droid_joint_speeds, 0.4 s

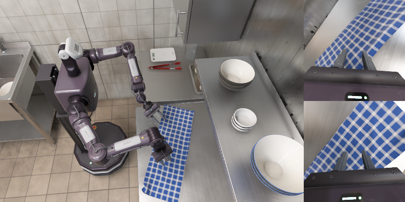R joints 90 65 -83 82 -85 -19 -11, 567 -472 932, 27 -23 -93, -88 -46 -14, 39. L joints 96 9 -111 93 -24 -30 -95, 566 -183 928, 60 -56 -56, -79 -37 -48, 41. Torso joints 668. Camera 463 -914 2172, 3 59 -81, 100 -8 -2

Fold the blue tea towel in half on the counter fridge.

[0.05, -0.65, -0.08, -0.68, 0.15, 0.19, -1.23, 0.65, -0.57, -0.63, 0.47, -0.51, -0.25, -0.78, 0.81, 0.63, 0.000]
